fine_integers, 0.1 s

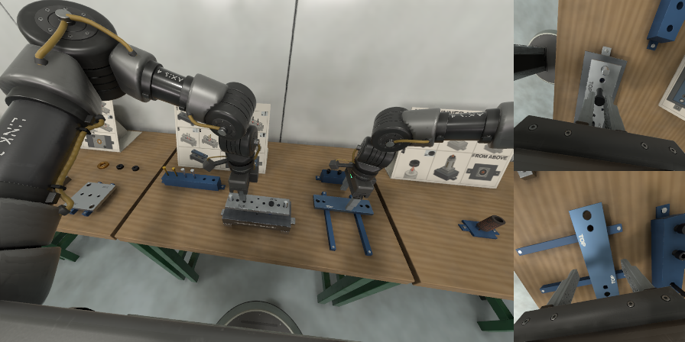R 519 -283 72, 0 0 -100, 100 -5 0, 76. L 451 76 140, 0 0 -100, 100 -5 0, 17. Base. Camera 131 7 578, 69 6 -72, 9 -100 0
51895,-28302,7192,22760,21644,-18,7594,45081,7637,14031,-22784,-21581,6,1741,0,0,0

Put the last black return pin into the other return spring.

51889,-28277,7196,22759,21645,-23,7594,45102,7629,13316,-22787,-21577,32,1465,1,2,0
